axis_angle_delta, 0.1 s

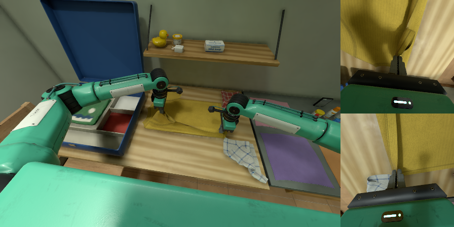R 521 -210 55, 0 1 -100, 100 0 0, 3. L 561 125 113, 0 0 -100, -100 0 0, 2. Base. Head 9 52. Camera 130 11 650, 61 9 -79, 15 -99 0

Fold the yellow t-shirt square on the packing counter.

right position: 0.7 0.0 -0.4; rotation: -0.21 -0.68 0.70 0.1; gripper: 0.0
left position: 1.9 0.2 -1.3; rotation: 0.05 -1.00 -0.01 0.1; gripper: 0.0
base: 0.0 0.0 0.0
head: -0.2 0.0
